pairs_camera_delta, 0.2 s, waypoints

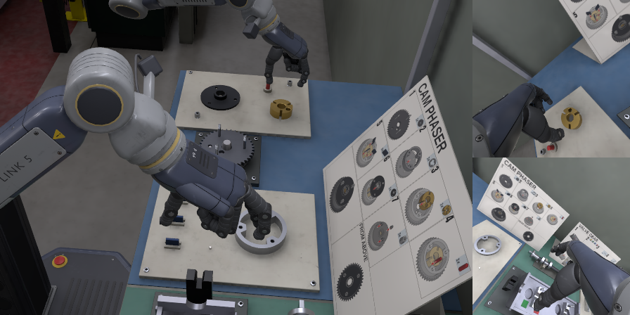R -30 82 675, -5 72 69, 100 8 -1, 96, tips 15 -12 123, 24 105 124, 6 106 125, -10 40 66, -22 39 60. L 116 -180 1238, -5 73 69, -99 -11 5, 38, tips 15 -9 125, 15 -81 126, 6 -44 73, -10 -40 65, -21 -39 59. Base. Camera 802, 4 -72 -69

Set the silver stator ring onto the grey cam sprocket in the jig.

R: position x=+16 y=-2 z=+49 rotation rx=+0.0 ry=+0.1 rz=-0.2 thumb thumb_x=+0 thumb_y=+0 thumb_z=+0 index index_x=-1 index_y=+0 index_z=+0 ring ring_x=+0 ring_y=+0 ring_z=+0 little little_x=+0 little_y=+0 little_z=+0 | L: position x=+0 y=+1 z=+3 rotation rx=+0.0 ry=+0.0 rz=-0.1 grip=+8 thumb thumb_x=+0 thumb_y=+6 thumb_z=-1 index index_x=+0 index_y=-9 index_z=+0 middle middle_x=+0 middle_y=+0 middle_z=+2 ring ring_x=+0 ring_y=+0 ring_z=+1 little little_x=+0 little_y=+0 little_z=+1 | base forward=+0 left=+0 turn_left=+0.0
